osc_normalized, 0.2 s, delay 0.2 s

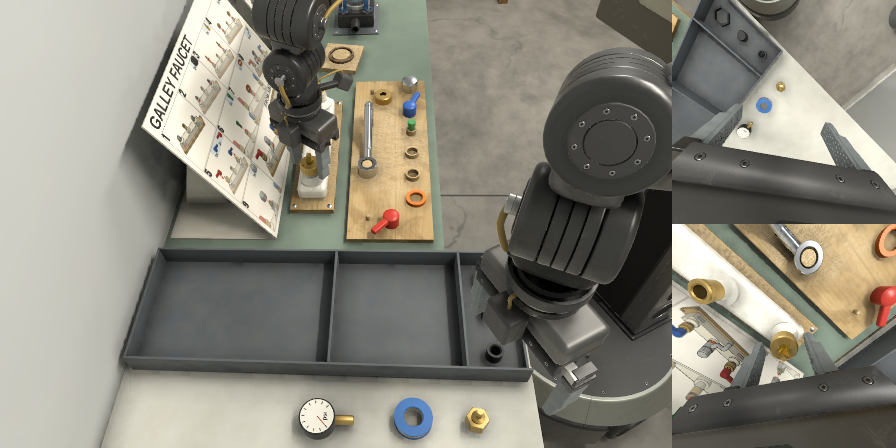R 635 -244 81, 0 -1 -100, -43 90 0, 54. L 602 250 239, 0 0 -100, 0 100 0, 110. Camera 838 406 761, -22 -58 -78, -90 42 -7

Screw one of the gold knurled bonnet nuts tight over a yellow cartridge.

[0.003, 0.000, 0.003, 0.000, 0.000, 0.000, 0.16, 0.000, 0.000, 0.000, 0.000, 0.000, 0.000, -1.00]
